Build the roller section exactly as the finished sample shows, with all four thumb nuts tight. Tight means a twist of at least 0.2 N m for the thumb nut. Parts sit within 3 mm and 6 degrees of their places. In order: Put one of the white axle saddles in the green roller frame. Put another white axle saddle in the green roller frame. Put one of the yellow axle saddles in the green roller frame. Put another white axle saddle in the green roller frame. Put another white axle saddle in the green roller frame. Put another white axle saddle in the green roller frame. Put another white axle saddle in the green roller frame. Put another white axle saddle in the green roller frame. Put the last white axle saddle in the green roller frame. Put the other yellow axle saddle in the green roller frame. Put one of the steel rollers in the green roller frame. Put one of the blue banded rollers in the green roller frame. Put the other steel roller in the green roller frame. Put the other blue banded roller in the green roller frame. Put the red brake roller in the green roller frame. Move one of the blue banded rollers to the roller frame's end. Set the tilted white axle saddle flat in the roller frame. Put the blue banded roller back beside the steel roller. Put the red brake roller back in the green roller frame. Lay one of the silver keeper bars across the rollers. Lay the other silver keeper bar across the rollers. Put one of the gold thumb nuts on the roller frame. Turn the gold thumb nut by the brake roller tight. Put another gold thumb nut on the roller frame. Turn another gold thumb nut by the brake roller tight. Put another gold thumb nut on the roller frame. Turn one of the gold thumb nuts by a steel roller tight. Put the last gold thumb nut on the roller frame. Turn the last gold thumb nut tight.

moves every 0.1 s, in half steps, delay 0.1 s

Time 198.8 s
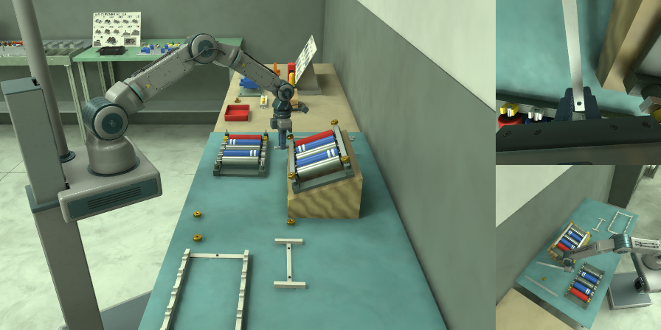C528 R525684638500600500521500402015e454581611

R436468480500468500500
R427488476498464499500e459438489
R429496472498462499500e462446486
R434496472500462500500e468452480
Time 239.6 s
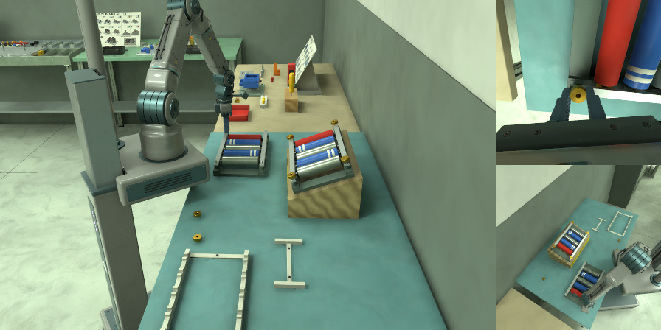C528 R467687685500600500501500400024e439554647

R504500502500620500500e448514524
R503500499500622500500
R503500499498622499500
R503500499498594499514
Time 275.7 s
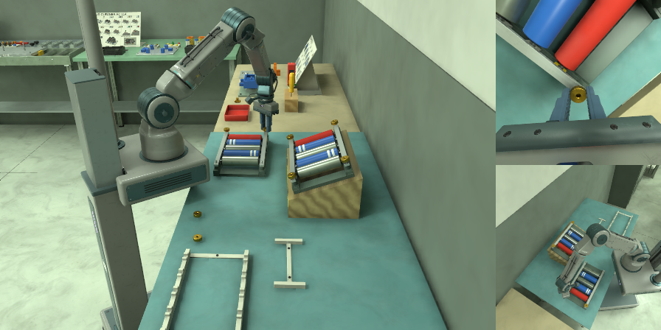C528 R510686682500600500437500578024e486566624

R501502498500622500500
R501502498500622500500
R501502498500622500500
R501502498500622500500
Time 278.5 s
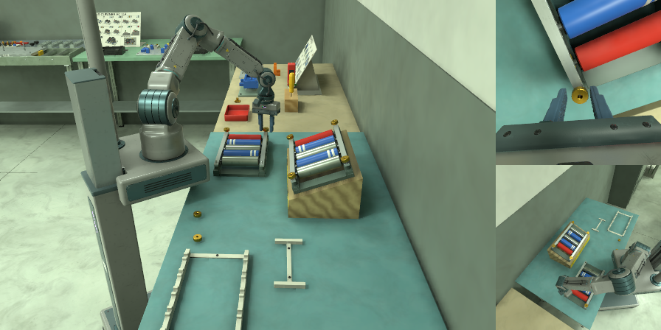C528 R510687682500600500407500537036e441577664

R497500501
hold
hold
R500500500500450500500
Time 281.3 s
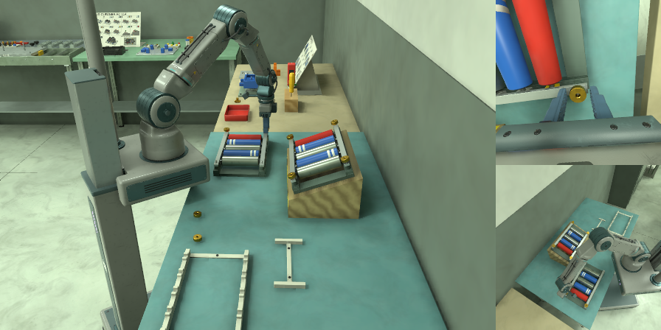C528 R511687682500600500502500600036e481564629

R500500500500474500500
hold
R498500499500508500500
R498502499500550500500
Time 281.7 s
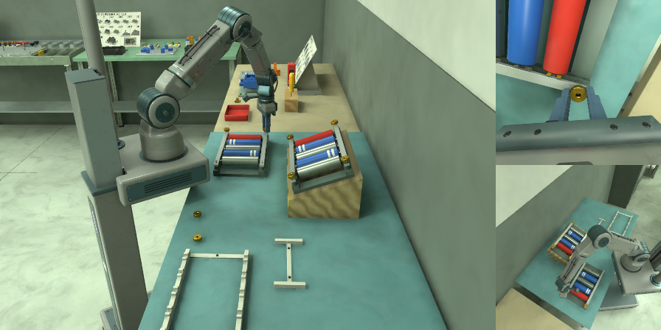C528 R511686682500600500470500595025e484565626

R498502499500596500500
R498502499500618500500e464490533
R498500499500622500500
R499500502500622500500
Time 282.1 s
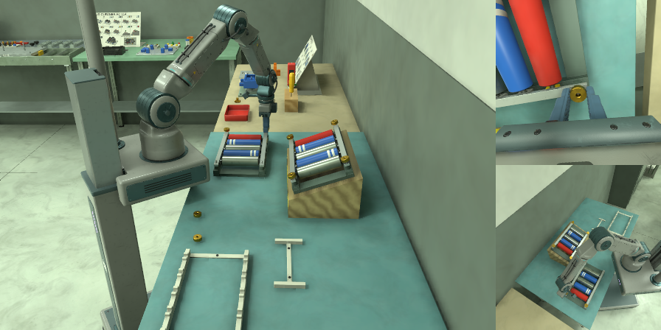C528 R511686682500600500528500596025e479564631

R499500502500620500500
R499500502500620500500
R501500503500620500500
R501500503500622500500
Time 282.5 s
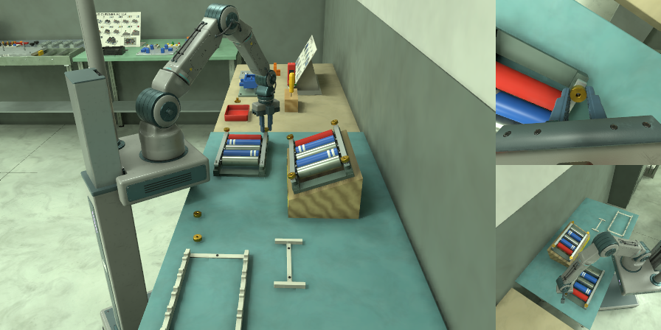C528 R510686682500600501592500538025e472562637

R502500501500622500500e462506537
R504500502500622500500
R504500502500620500500
R504502502500620500500
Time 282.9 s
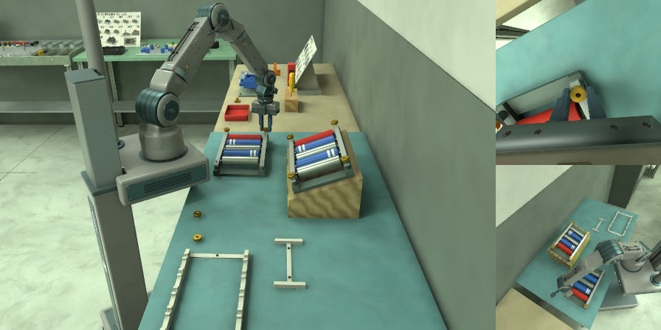C528 R510687682500600500587500451025e464563644

R504502502500622500500
R504502500500622500500
R504502500499622497500
R504502497498620499500e461520534
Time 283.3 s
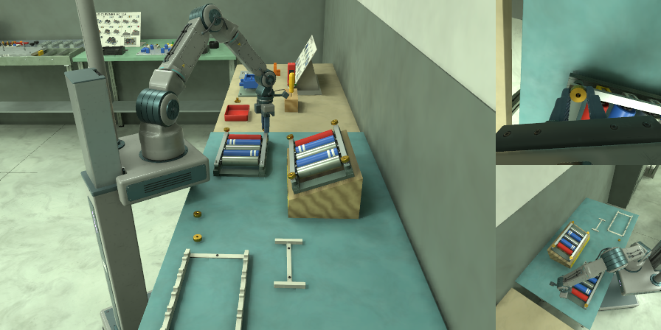C528 R510687682499600500517500401025e457565650

R504502497500620500500
R504502497500622500500
R504502497498622499500
R503502495498622499500
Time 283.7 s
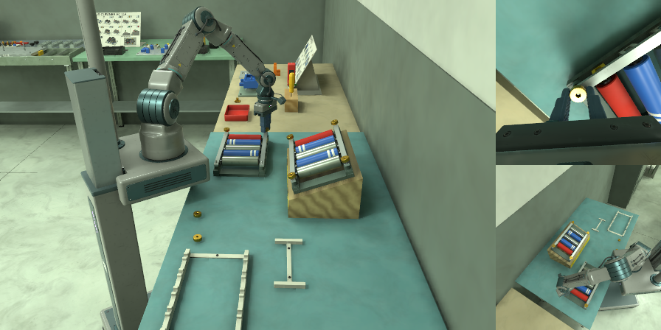C528 R510687682499600501433500426025e449569657

R502502496498622499500e464530529
R500502496498620499500
R499502497498612499514
R501502498498572499512
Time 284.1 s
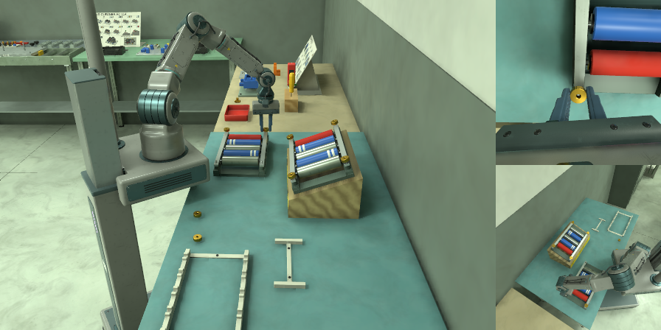C528 R510687682500600500400500506024e443575662

hold
R500500500
R498500499500492500500
R500500500500450500500
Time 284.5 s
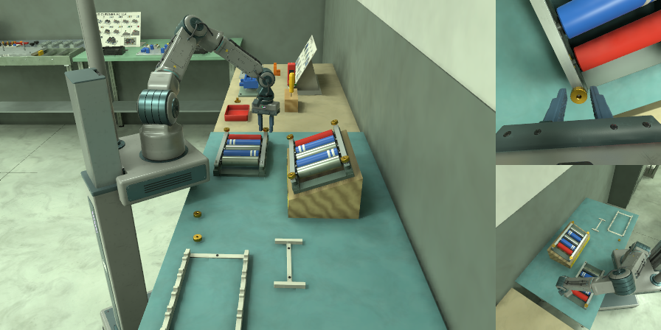C528 R510687682500600500407500537036e440577664

R501500498500404500500e519480485
R501498498500382500500
R501498498500380500500
R502498501500380500500
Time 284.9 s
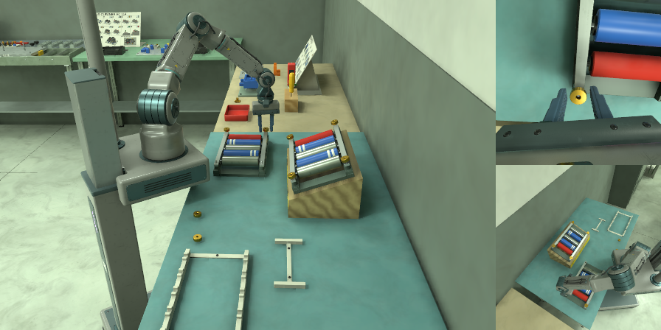C528 R510687682500600500402500480036e444574661

R503498499500380500500
R502498501500378500500
R500500500499378502500e533484474
R500500500499380502500
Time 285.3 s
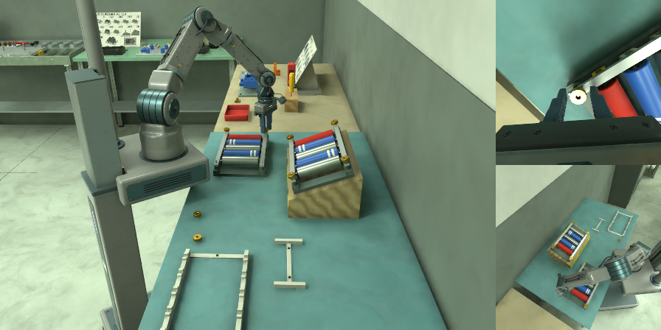C528 R510687682501600500455500411036e451568655

R500500500500380500500
R500500500500380500500
R498500499500378500500
R500500500500378500500
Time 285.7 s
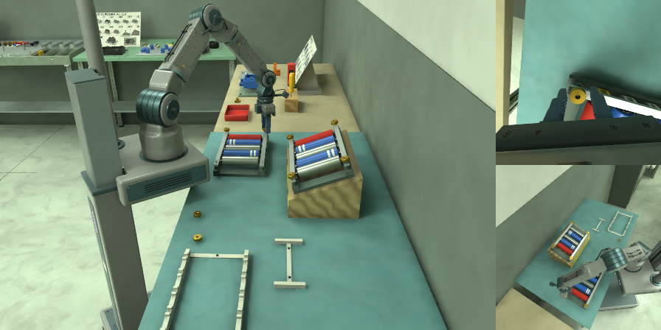C528 R510687682500600500541500409036e458565649

R501500498499380502500e533492474
R501500498499380502500
R500500500500380500500
R500498500502380501500
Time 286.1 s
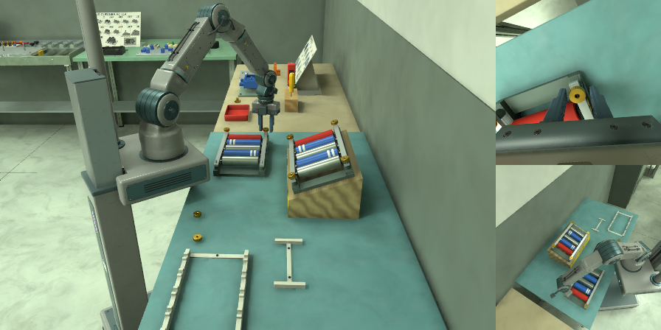C528 R510687682500600500597500476036e466563643

R499498502500380500500
R500500500500378500500
R500502500500378500500
R500502500500380500500e531506473
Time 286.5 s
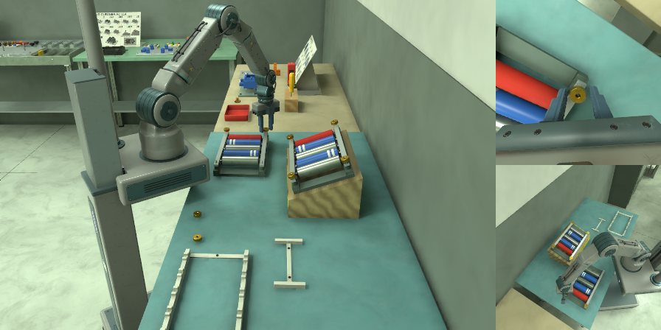C528 R510687682500600500579500561036e474563636

R499500502500380500500
R497500501500380500500
R501500498500388500464
R501500498500430500500
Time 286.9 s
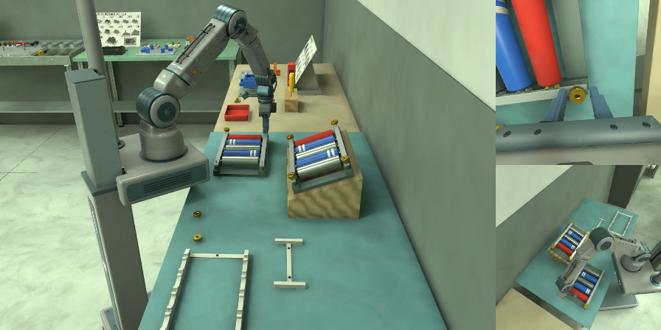C528 R510687683500600500502500600036e480564629

R500500500500474500500
hold
hold
hold
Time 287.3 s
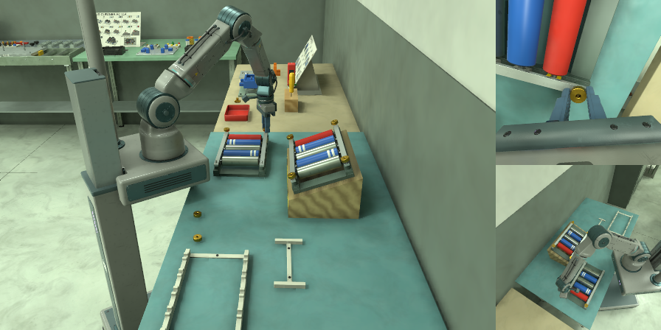C528 R510687682500600500470500595024e483565627

R501500498500550500500
R501500498500600500500e469490527
R501500498500622500500
R501500498500622500500
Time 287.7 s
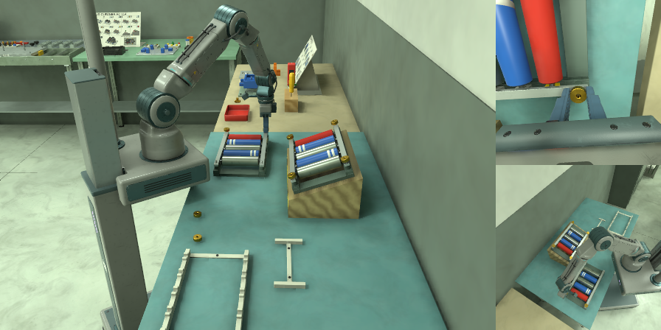C528 R510687682500600500517500599024e480564630

R501500498500620500500
R501500498500620500500
R500500500500622500500e461498534
R500500500500622500500
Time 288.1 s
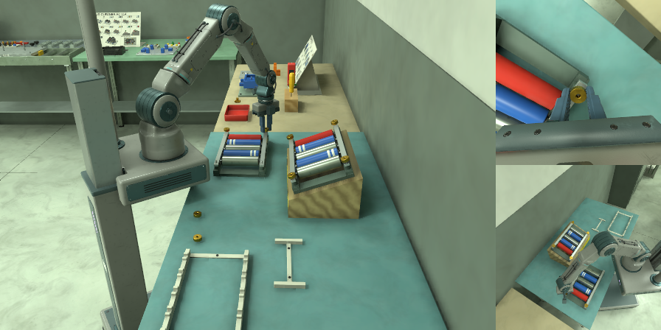C528 R510687682500600501588500548024e473563636

R500502500498620499500
R502502501498620499500
R502502501500622500500
R502500501500622500500
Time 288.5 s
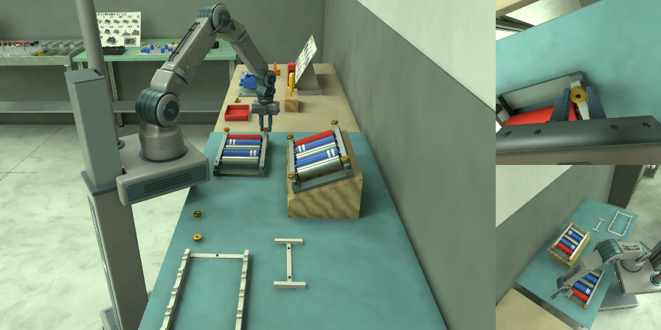C528 R510687682500600500592500462024e466563643

R502500501500620500500
R502502501500620500500e461514534
R503502499500620500500
R503502499500622500500
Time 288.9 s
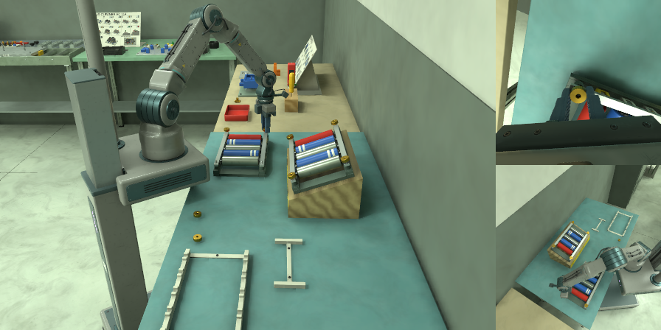C528 R510687682500600500527500404024e458565649

R503502499498622499500
R503502499498620499500
R503502499498620499500
R504502497498622499500
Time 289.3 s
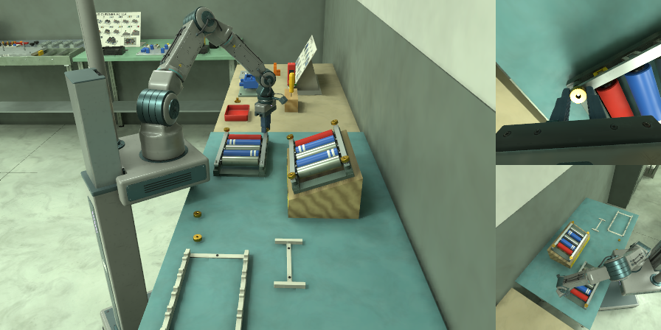C528 R510687682500600500442500419024e451569655

R503502499498622499500e463528531
R501502498498620499500
R501502498498620499500
R501502498498612499514
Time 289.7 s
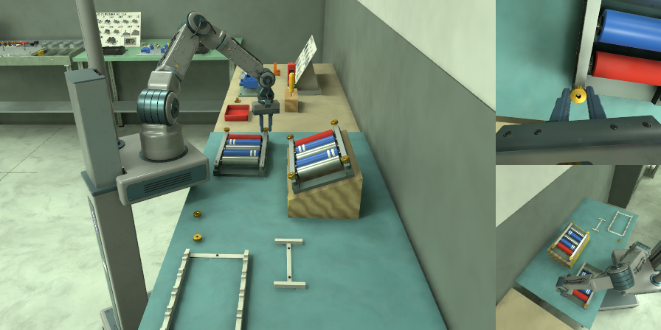C528 R510687682500600500400500495024e444574661

R501502498498572499512
hold
R501500498500504500500
R500500500500492500500
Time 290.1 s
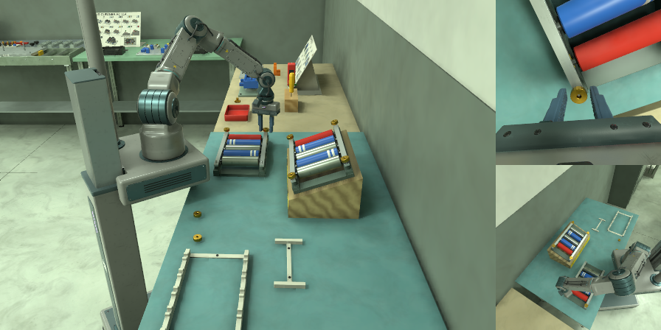C528 R510687682500600500407500537036e441578664

R500500500500450500500e507492495
R500500500500404500500
R498500499500382500500
R501500498500380500500
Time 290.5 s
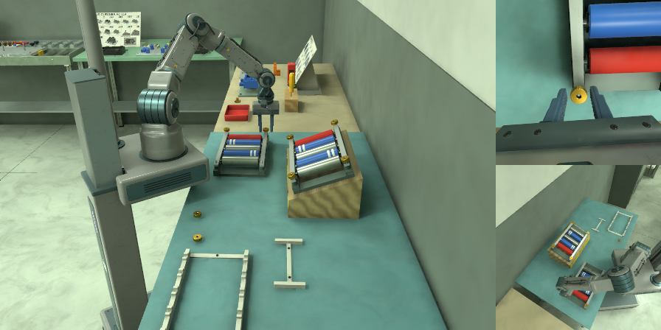C528 R510687682500600500400500491036e443576663

R501500498500380500500
R501498498500378500500e530478475
R500498500500378500500
R500500500500378500500
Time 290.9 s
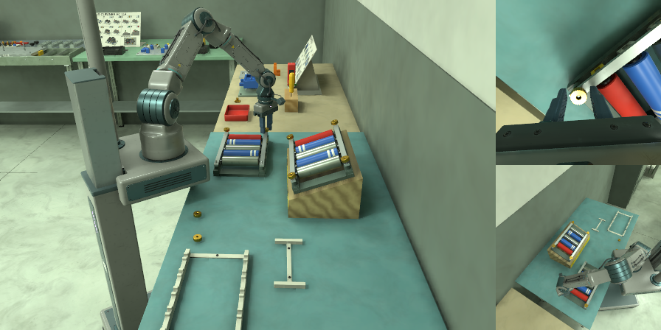C528 R510687682501600500445500417036e449570657

R502500501499380502500
R501500498499380502500
R500500500500378500500
R498500499500378500500
